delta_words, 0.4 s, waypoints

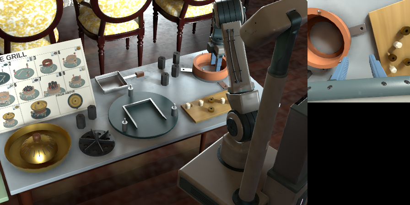R 311 1136 1665, 0 100 -1, 26 0 -96, 46. Base. Camera 1259, 2 63 77, 100 -3 0

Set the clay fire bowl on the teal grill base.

R right 36 down 27 away 45 ccw 11
